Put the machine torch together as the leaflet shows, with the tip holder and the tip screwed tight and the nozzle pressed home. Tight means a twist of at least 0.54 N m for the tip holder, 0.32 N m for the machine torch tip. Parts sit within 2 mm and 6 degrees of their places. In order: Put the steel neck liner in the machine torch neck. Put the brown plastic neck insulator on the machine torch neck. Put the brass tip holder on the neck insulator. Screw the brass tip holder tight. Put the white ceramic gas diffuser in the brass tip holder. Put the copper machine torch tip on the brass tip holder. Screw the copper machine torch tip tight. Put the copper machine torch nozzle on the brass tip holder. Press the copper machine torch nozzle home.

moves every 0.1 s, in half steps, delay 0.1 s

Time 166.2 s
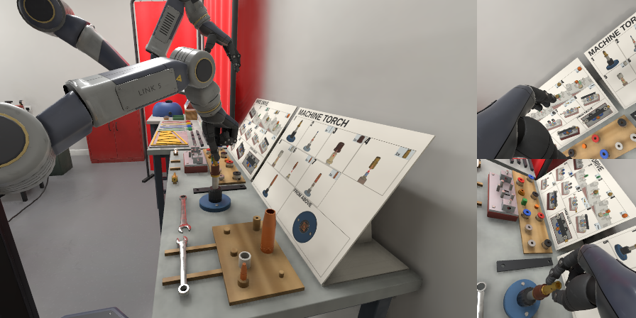C518 R485545392499600499543501590000t505540624i525554625m507544571r490541563l479540556e430521310 L483487452499600501402499478096t515512623i521394624m504394625r487393622l472396602e424504445

Rt508504499i497495498
Rt508505498i496495497
R498500498t509506498i496494497
Ri496494497
Rt509507497i497493497
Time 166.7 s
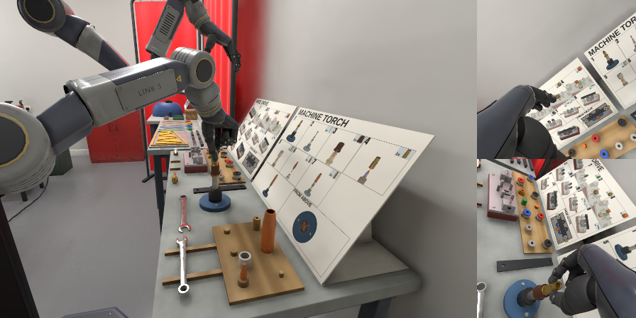C518 R485545392499600499543501590000t510537624i520557625m507544571r490541563l479540556e430521311 L483487452499600501402499478096t515512623i521394624m504394625r487393622l472396602e424504445

Rt508508497
hold
Rt502497500i498503500
Rt501494500i498505500
Rt500495500i500505500
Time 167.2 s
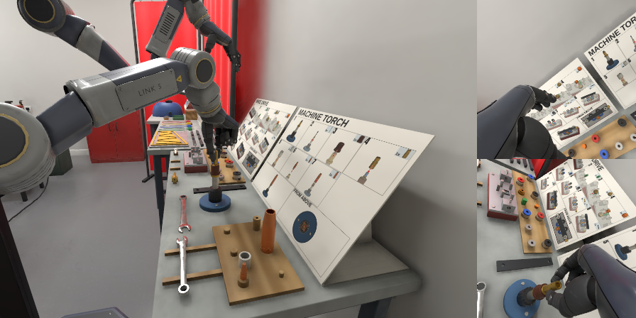C518 R485545392499600499543501590003t515534624i516560625m507544571r490541563l479540556e430521310 L483487452499600501402499478096t515512623i521394624m504394625r487393622l472396602e424504445

Rt495497500i504502500
Rt490502500i509499500
Rt488505500i511495500
Rt491507500i508494500
Rt498507500i502493500
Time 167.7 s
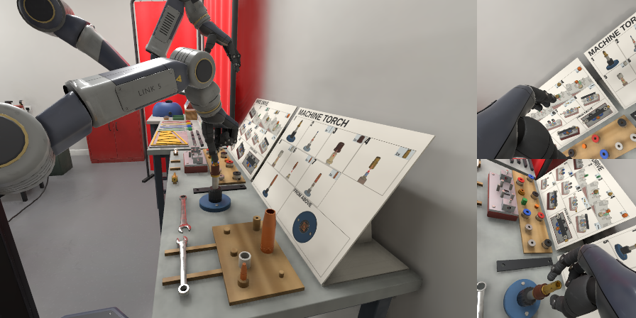C518 R485545392499600499543501590006t506532624i524562625m507544571r490541563l479540556e430521310 L483487452499600501402499478096t515512623i521394624m504394625r487393622l472396602e424504445

Rt505509499i497491498
Rt509510499i495490497
Rt508505499i496494498
Rt507504499
Rt508504499i497495498
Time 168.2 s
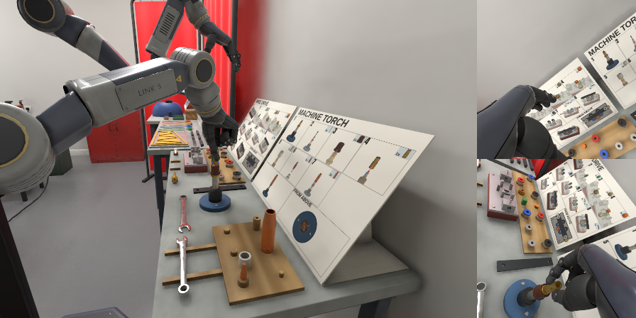C518 R485545392499600499543501590000t506540624i524555625m507544571r490541563l479540556e430521310 L483487452499600501402499478096t515512623i521394624m504394625r487393622l472396602e424504445

Ri496495498
Rt509505498i496495497
Ri496494497
Rt509507497i496493497
Rt508508497
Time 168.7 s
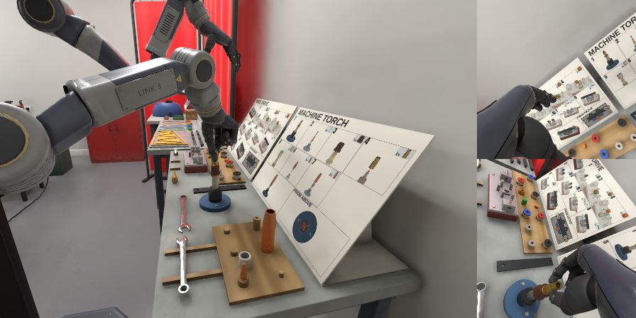C518 R485545392499600499543501590000t509537624i520558625m507544571r490541563l479540556e430521310 L483487452499600501402499478096t515512623i521394624m504394625r487393622l472396602e424504445

Rt508509497
Rt503498500i499502500
Rt502495500i499505500
Rt501495500i499505500
Rt497496500i502503500
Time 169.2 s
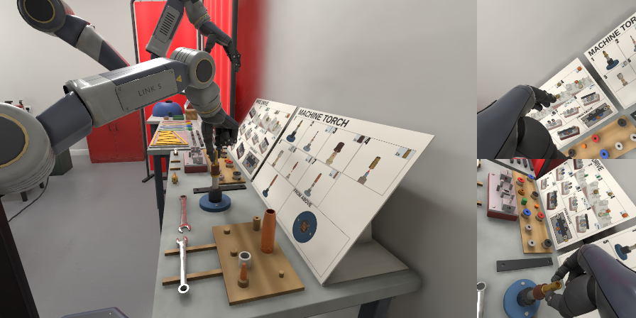C518 R485545392499600499543501590006t515532624i515562625m507544571r490541563l479540556e430521310 L483487452499600501402499478096t515512623i521394624m504394625r487393622l472396602e424504445

Rt491500500i507500500
Rt488504500i511496500
Rt489507500i510494500
Rt496507500i505493500
Rt503508499i499492498
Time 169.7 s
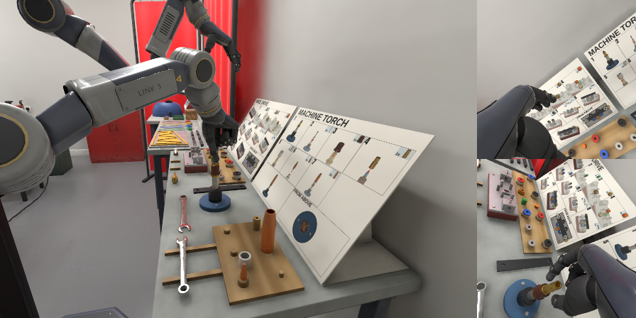C518 R485545392499600499543501590002t502535624i527559626m507544571r490541563l479540556e430521310 L483487452499600501402499478096t515512623i521394624m504394625r487393622l472396602e424504445

Rt508510499i495490498
Rt509506499i495493498
hold
Rt507504499i497495498
Rt508505499i497495498
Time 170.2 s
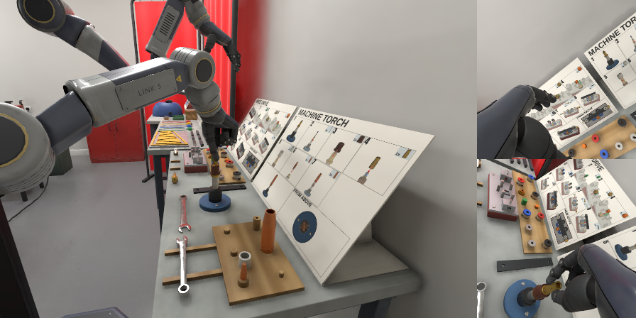C518 R485545392499600499543501590000t506539624i524554625m507544571r490541563l479540556e430521310 L483487452499600501402499478096t515512623i521394624m504394625r487393622l472396602e424504445

Rt508505498i496495497
Rt509506498i496495497
Ri496494497
Rt509507497i497493497
Rt508508497
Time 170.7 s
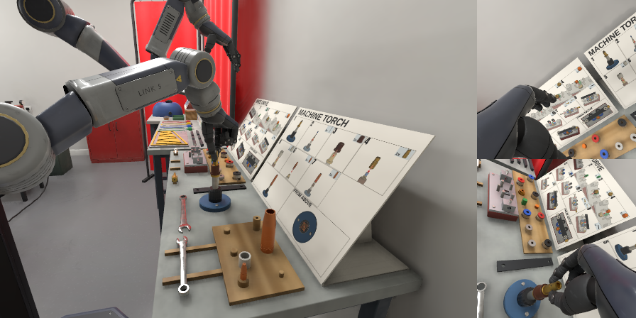C518 R485545392499600499543501590000t511536624i518558625m507544571r490541563l479540556e430521310 L483487452499600501402499478096t515512623i521394624m504394625r487393622l472396602e424504445

Rt504499500i498501500
Rt502496500i499503500
Rt501494500i499505500
Rt499496500i500504500
Rt494498500i505502500
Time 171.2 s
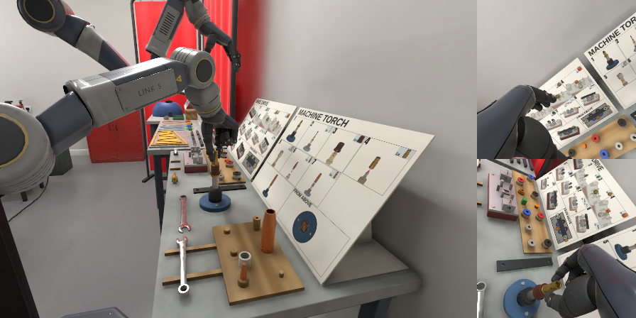C518 R485545392499600499543501590008t515531624i516563625m507544571r490541563l479540556e430521310 L483487452499600501402499478096t515512623i521394624m504394625r487393622l472396602e424504445

Rt489503500i510498500
Rt488506500i511494500
Rt493507500i507493500
Rt500508499i501492499
Rt506509499i496491498
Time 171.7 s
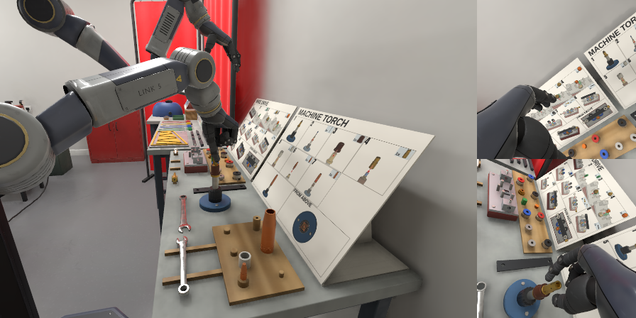C518 R485545392499600499543501590000t502536624i528558626m507544571r490541563l479540556e430521310 L483487452499600501402499478096t515512623i521394624m504394625r487393622l472396602e424504445

Rt508509498i494490497
Rt508504500i496495498
hold
Rt508504499i497495498
Rt508505498
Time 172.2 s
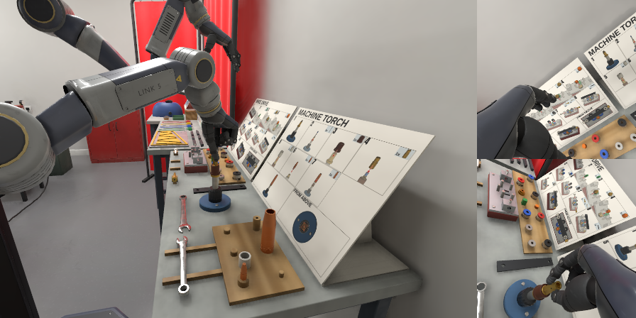C518 R485545392499600499543501590000t507539624i524555625m507544571r490541563l479540556e430521310 L483487452499600501402499478096t515512623i521394624m504394625r487393622l472396602e424504445

Rt509505498i496495497
Rt509506498i496494497
Ri496493497
Rt508508497
hold
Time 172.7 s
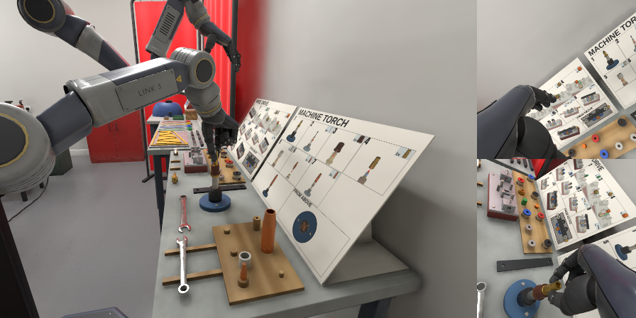C518 R485545392499600499543501590001t512536624i517558625m507544571r490541563l479540556e430521310 L483487452499600501402499478096t515512623i521394624m504394625r487393622l472396602e424504445

Rt503498500i498502500
Rt502495500i498505500
Rt501495500i499505500
Rt496496500i503503500
Rt491500500i509500500
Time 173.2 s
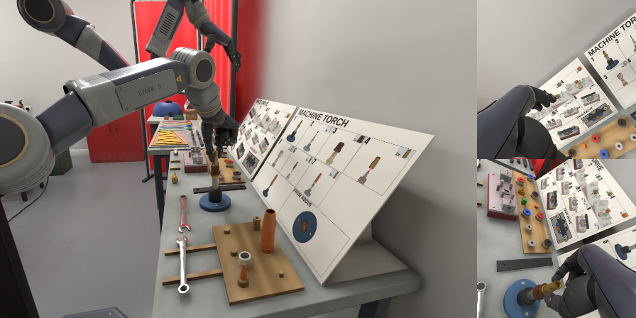C518 R485545392499600499543501590008t515531624i515563625m507544571r490541563l479540556e430521310 L483487452499600501402499478096t515512623i521394624m504394625r487393622l472396602e424504445

R498500500t487505500i511496500
Rt489507500i509494500
Rt497508499i503493499
Rt505509499i498491498
Rt509510499i495490498
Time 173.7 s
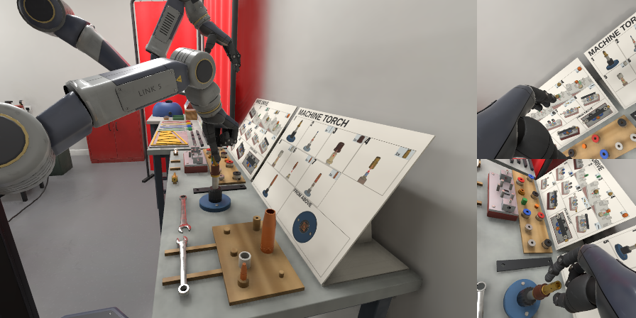C518 R485546392499600499543501590000t502538624i527557625m507544571r490541563l479540556e430521310 L483487452499600501402499478096t515512623i521394624m504394625r487393622l472396602e424504445

Rt509505500i496494499
Ri496495498
hold
Rt508504498i497495497
Ri496495497
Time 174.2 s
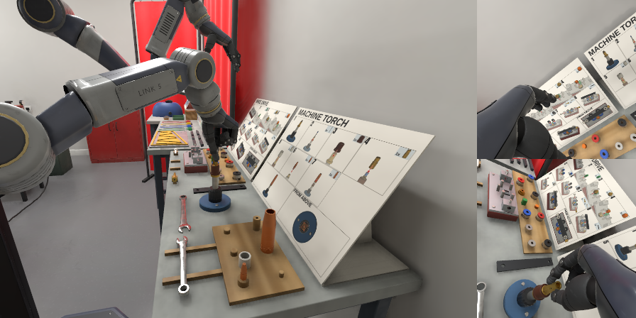C518 R485545392499600499543501590000t507539624i523555625m507544571r490541563l479540556e430521311 L483487452499600501402499478096t515512623i521394624m504394625r487393622l472396602e424504445

Rt509506497i496494497
Rt509507497i496493497
Rt509508497
hold
Rt503499500i498502500
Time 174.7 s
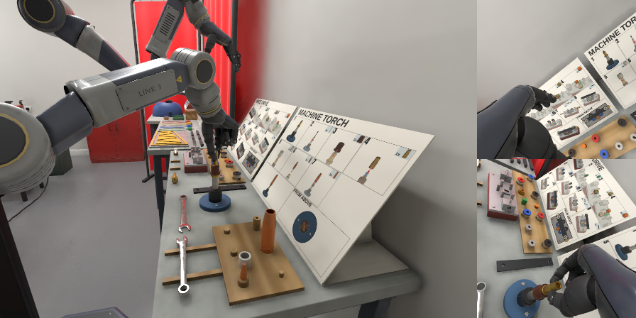C518 R485546392499600499543501590001t513535624i517558625m507544571r490541563l479540556e430521311 L483487452499600501402499478096t515512623i521394624m504394625r487393622l472396602e424504445

Rt502496500i498504500
Rt502495500i499505500
Rt498496500i501504500
Rt493499500i506501500
Rt488503500i510497500
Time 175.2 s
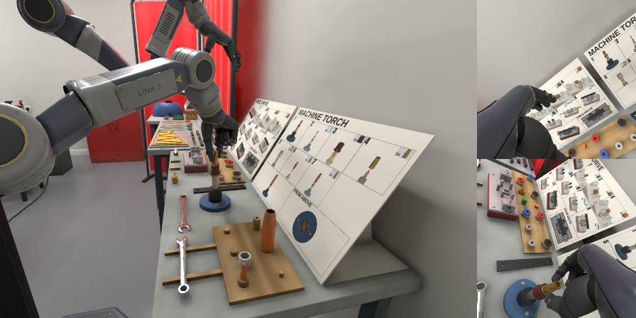C518 R485546392499600499543501590008t515530624i516563625m507544571r490541563l479540556e430521310 L483487452499600501402499478096t515512623i521394624m504394625r487393622l472396602e424504445

Rt489506500i511494500
Rt494507500i506494500
Rt502508500i500492499
Rt507510499i495490498
Rt508509498i494490497
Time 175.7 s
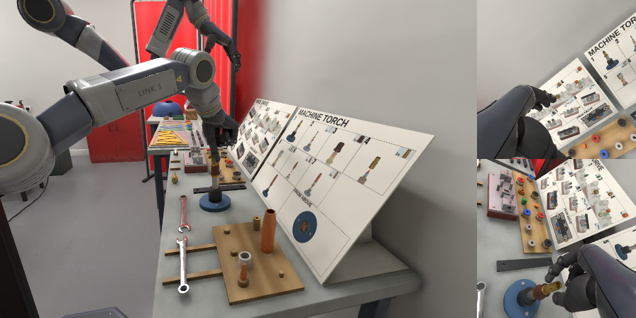C518 R485546392499600499543501590000t504539624i527555625m507544571r490541563l479540556e430521310 L483487452499600501402499478096t515512623i521394624m504394625r487393622l472396602e424504445

Rt507504499i496495498
Rt507504499
Rt508504499i497496498
Rt509505499
Rt509505498i496494497
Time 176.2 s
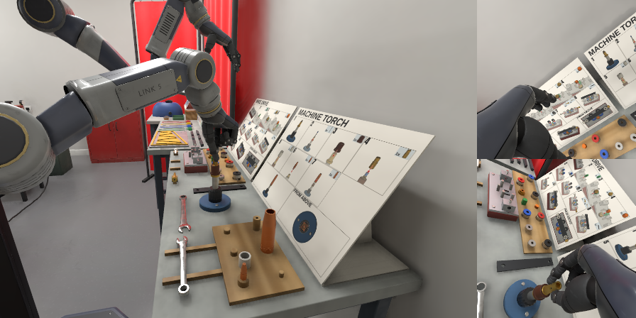C518 R485546392499600499543501590000t507538624i522556625m507544571r490541563l479540556e430521311 L483487452499600501402499478096t515512623i521394624m504394625r487393622l472396602e424504445

Rt509506497
Rt508507497i496493497
Rt507508497
Rt506509497
Rt502498500i499503500
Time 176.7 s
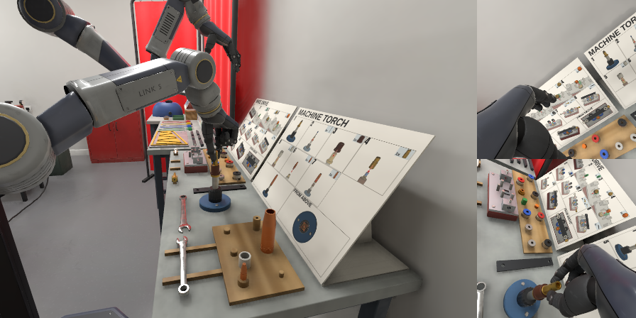C518 R485546392499600499543501590001t514535624i516558625m507544571r490541563l479540556e430521311 L483487452499600501402499478096t515512623i521394624m504394625r487393622l472396602e424504445

Rt501495500i499506500
Rt500495500i500505500
Rt495497500i504503500
Rt490501500i509498500
Rt488505500i511495500
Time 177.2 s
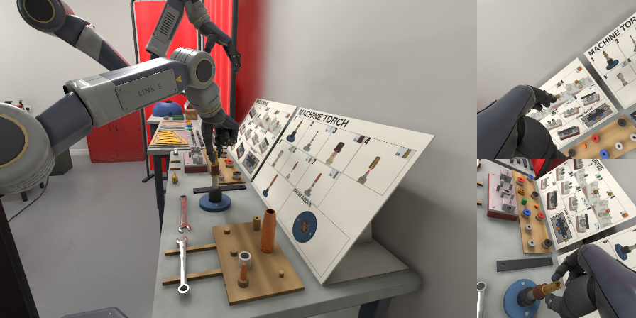C518 R485546392499600499543501590009t514530624i517564625m507544571r490541563l479540556e430521310 L483487452499600501402499478096t515512623i521394624m504394625r487393622l472396602e424504445

Rt492507500i508493500
Rt498508500i502493500
Rt505509499i497491498
Rt508510499i495490497
Rt508505499i496494498
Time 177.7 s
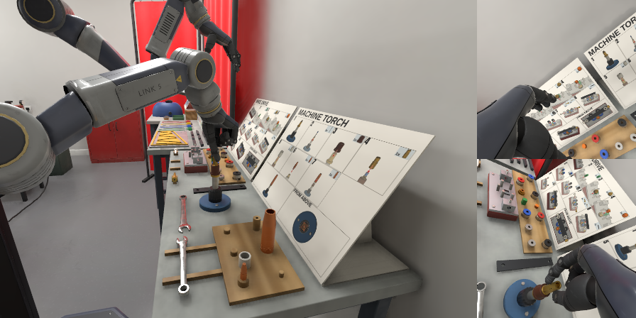C518 R485546392499600499543501590000t505540624i526554625m507544571r490541563l479540556e430521310 L483487452499600501402499478096t515512623i521394624m504394625r487393622l472396602e424504445

Rt507504499
Rt508504499i497495498
Rt508504499i496495498
Rt509505498i496495497
Rt509506498i496494497
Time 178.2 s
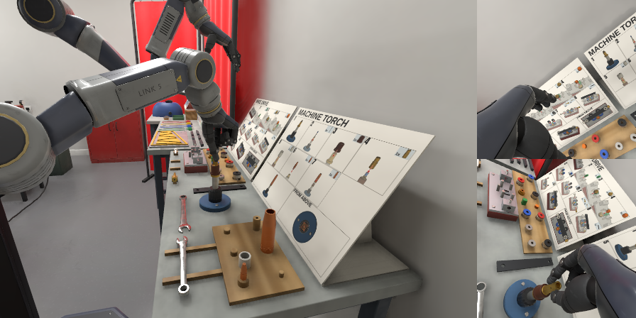C518 R485546392499600499543501590000t507538624i522556626m507544571r490541563l479540556e430521311 L483487452499600501402499478096t515512623i521394624m504394625r487393622l472396602e424504445

Rt509507497i496493497
Rt508508497
Rt508509497
Rt503499500i499502500
Rt502496500i499505500
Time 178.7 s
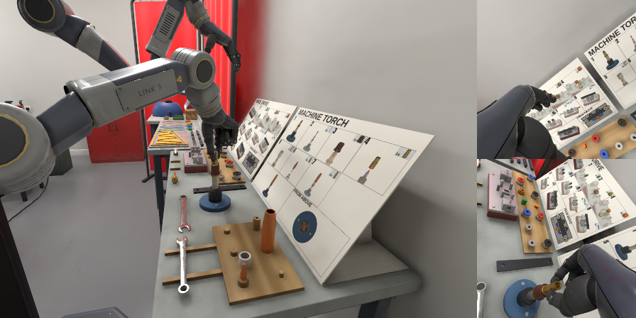C518 R485546392499600499543501590001t514535624i516559625m507544571r490541563l479540556e430521311 L483487452499600501402499478096t515512623i521394624m504394625r487393622l472396602e424504445

Rt501495500i499505500
Rt497496500i502503500
Rt492499500i507500500
Rt488504500i511496500
Rt489507500i510494500
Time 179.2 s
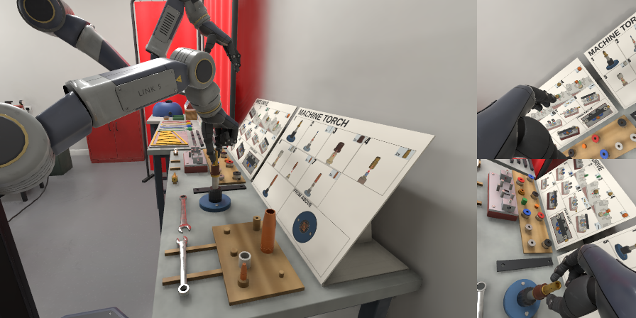C518 R485546392499600499543501590008t510530624i520563625m507544571r490541563l479540556e430521310 L483487452499600501402499478096t515512623i521394624m504394625r487393622l472396602e424504445

Rt496507500i505494500
Rt503509499i499492498
Rt508510498i495490497
Rt509506499i495493498
hold
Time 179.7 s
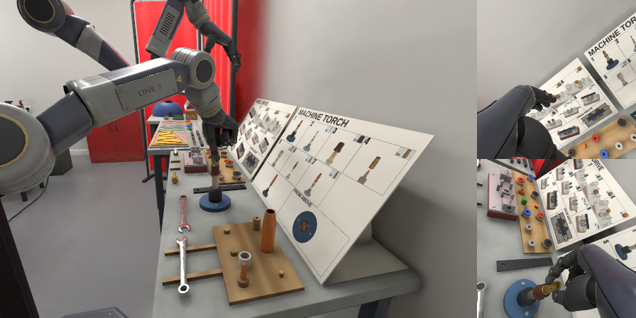C518 R485546392499600499543501590000t506540624i525554625m507544571r490541563l479540556e430521310 L483487452499600501402499478096t515512623i521394624m504394625r487393622l472396602e424504445

Ri497495498
R498500498t508504499i497495498
Rt508505498i496495497
Rt509505498i496494497
Rt509506497i496494497
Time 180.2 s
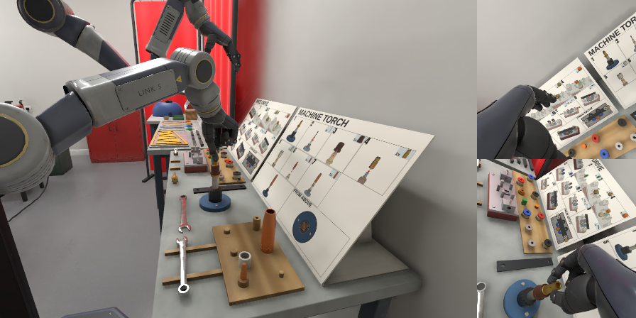C518 R485546392499600499543501590000t508537624i521557625m507544571r490541563l479540556e430521311 L483487452499600501402499478096t515512623i521394624m504394625r487393622l472396602e424504445

Rt509508497i497493497
hold
Rt503499500i498501500
Rt502496500i499503500
Rt502494500i499505500
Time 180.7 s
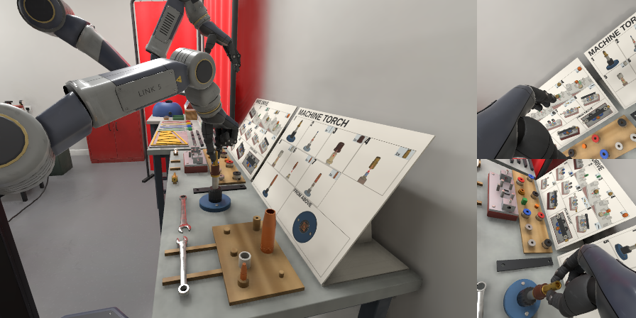C518 R485546392499600499543501590003t514534624i516560625m507544571r490541563l479540556e430521310 L483487452499600501402499478096t515512623i521394624m504394625r487393622l472396602e424504445

Rt499496500i500504500
Rt494498500i505502500
Rt489503500i510498500
Rt488506500i511494500
Rt492507500i507493500
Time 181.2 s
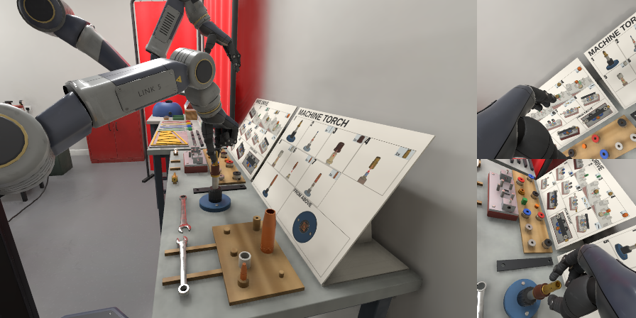C518 R485546392499600499543501590007t507531624i523563625m507544571r490541563l479540556e430521310 L483487452499600501402499478096t515512623i521394624m504394625r487393622l472396602e424504445

Rt500508500i501492499
Rt506509499i496491498
Rt509510498i495491497
Rt508504499i496495498
hold
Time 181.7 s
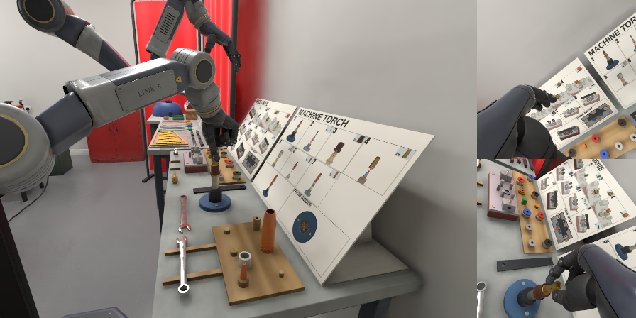C518 R485546392499600499543501590000t506541624i525554625m507544571r490541563l479540556e430521310 L483487452499600501402499478096t515512623i521394624m504394625r487393622l472396602e424504445

Rt508504499i497495498
Rt508505499i497495498
Rt509505498i496494497
Ri496494497
Rt509507497i496493497
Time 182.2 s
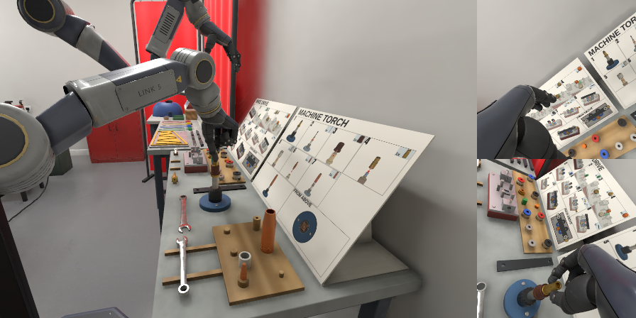C518 R485546392499600499543501590000t509537624i520557625m507544571r490541563l479540556e430521310 L483487452499600501402499478096t515512623i521394624m504394625r487393622l472396602e424504445

Rt508508497
hold
Rt503498500i499502500
Rt502495500i499505500
Rt500495500i499505500
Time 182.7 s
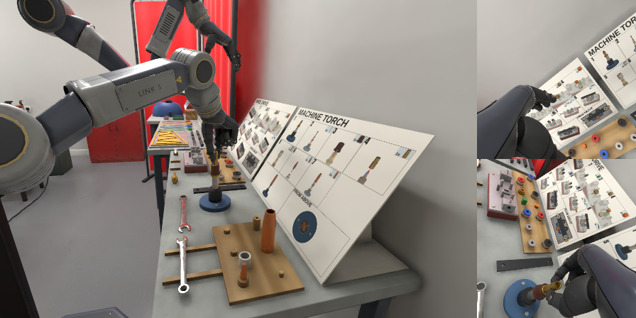C518 R485546392499600499543501590003t515534624i516560625m507544571r490541563l479540556e430521310 L483487452499600501402499478096t515512623i521394624m504394625r487393622l472396602e424504445

Rt496497500i503503500
Rt490500500i508499500
Rt488504500i511496500
Rt490506500i509494500
Rt497508500i503493500
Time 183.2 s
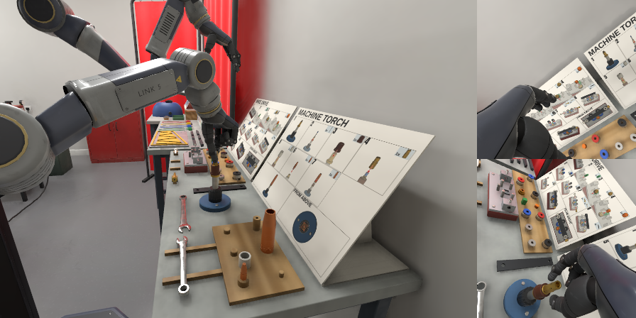C518 R485546392499600499543501590007t506531624i524562625m507544571r490541563l479540556e430521310 L483487452499600501402499478096t515512623i521394624m504394625r487393622l472396602e424504445

Rt504509499i498491498
Rt508510499i495490498
Rt509505499i496494498
hold
Ri497495498
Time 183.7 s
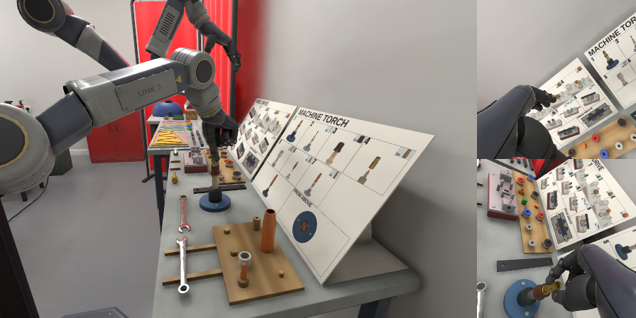C518 R485546392499600499543501590000t506540624i524554625m507544571r490541563l479540556e430521310 L483487452499600501402499478096t515512623i521394624m504394625r487393622l472396602e424504445

Rt507504499i496495498
Rt508505498
Rt509506498i496494497
Rt509507498i496493497
Rt509507498
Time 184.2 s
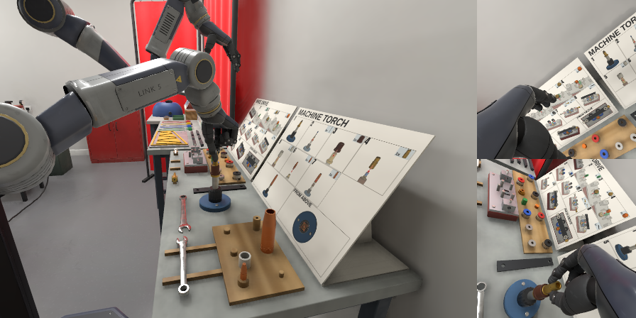C518 R485546392499600499543501590000t509537624i520557626m507544571r490541563l479540556e430521311 L483487452499600501402499478096t515512623i521394624m504394625r487393622l472396602e424504445

Rt508508497
Rt504498500i498501500
Rt502496500i498504500
Rt502495500i499505500
Rt498496500i501504500
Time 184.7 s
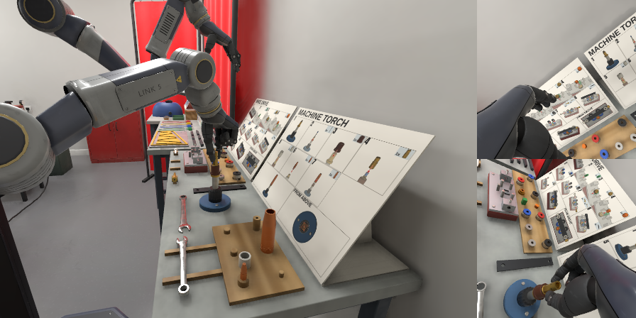C518 R485546392499600499543501590005t515533624i515561626m507544571r490541563l479540556e430521310 L483487452499600501402499478096t515512623i521394624m504394625r487393622l472396602e424504445

Rt493499500i507501500
Rt488503500i510497500
Rt488506500i511494500
Rt494507499i506494499
Rt501508499i499492498
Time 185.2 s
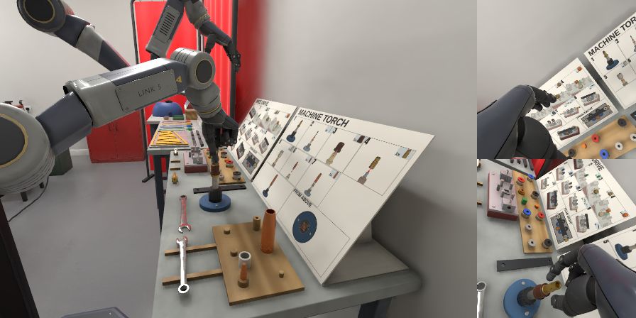C518 R485546392499600499543501590003t503534624i527559626m507544571r490541563l479540556e430521310 L483487452499600501402499478096t515512623i521394624m504394625r487393622l472396602e424504445

Rt507510499i495491498
Rt508509499i495491498
Rt508504500i497495499
Ri497495498
Rt508504499
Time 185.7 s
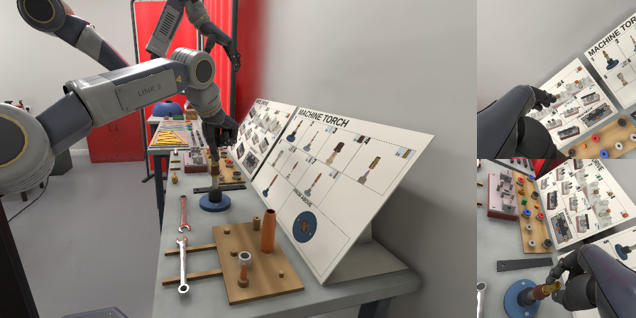C518 R485546392499600499543501590000t506540624i524555626m507544571r490541563l479540556e430521310 L483487452499600501402499478096t515512623i521394624m504394625r487393622l472396602e424504445

Rt508504498i496495497
Rt509505498i496494497
Rt509506498i496494497
R498500498t509507497i497493497
Ri498492497
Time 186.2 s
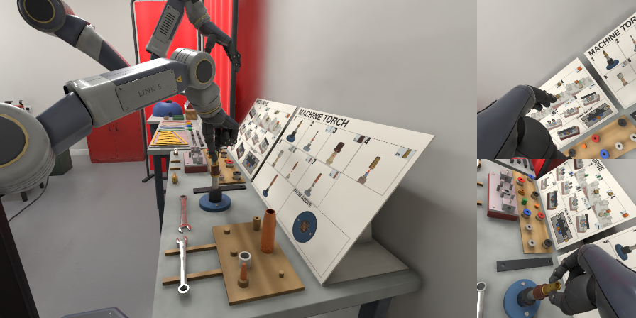C518 R485546392499600499543501590000t511536624i519558625m507544571r490541563l479540556e430521311 L483487452499600501402499478096t515512623i521394624m504394625r487393622l472396602e424504445

hold
Rt502497500i498503500
Rt502494500i499505500
Rt500495500i499505500
Rt495497500i504503500
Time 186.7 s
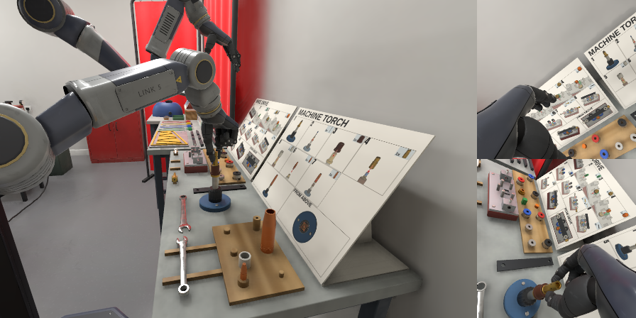C518 R485546392499600499543501590006t515532624i516562625m507544571r490541563l479540556e430521310 L483487452499600501402499478096t515512623i521394624m504394625r487393622l472396602e424504445

Rt490502500i509499500
Rt488505500i511495500
Rt492507500i508493500
Rt498508500i502493499
Rt505509499i497491498
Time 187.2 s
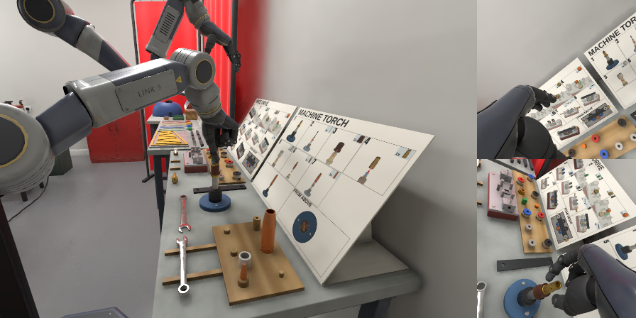C518 R485546392499600499543501590001t502535624i528558625m507544571r490541563l479540556e430521310 L483487452499600501402499478096t515512623i521394624m504394625r487393622l472396602e424504445

Rt508510499i495490498
Rt508505500i496494499
hold
Rt508504499i497495498
Rt508504498i496495497
